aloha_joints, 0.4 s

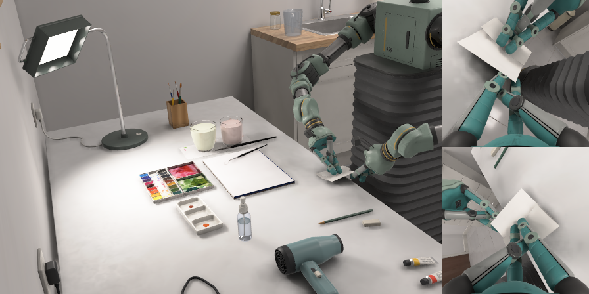R joints 59 6 -82 73 -100 43 -62, 493 210 28, 0 81 -59, 17 -58 -80, 22, tips 0 34 130, 8 9 154, -10 5 154. L joints 38 65 -59 99 -84 59 -112, 440 261 22, 14 -71 -69, -31 -69 65, 27, tips 0 -34 130, 13 -12 155, -11 -6 155. Torso joints 323. Camera 1290 1393 753, -30 -86 -41, -93 36 -8
[0.657, 1.137, -1.023, 1.720, -1.472, 1.034, -1.948, 0.19, 0.000, -0.034, 0.130, 0.013, -0.012, 0.155, -0.011, -0.006, 0.155, 1.024, 0.100, -1.436, 1.268, -1.752, 0.757, -1.082, 0.15, 0.000, 0.034, 0.130, 0.008, 0.009, 0.154, -0.010, 0.005, 0.154, 0.323]

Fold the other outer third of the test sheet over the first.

[0.866, 1.030, -1.102, 1.582, -1.588, 1.290, -1.832, 0.19, 0.000, -0.035, 0.129, 0.013, -0.013, 0.156, -0.015, -0.008, 0.156, 1.011, 0.098, -1.433, 1.253, -1.738, 0.756, -1.107, 0.17, 0.000, 0.036, 0.128, 0.013, 0.012, 0.155, -0.016, 0.008, 0.156, 0.322]
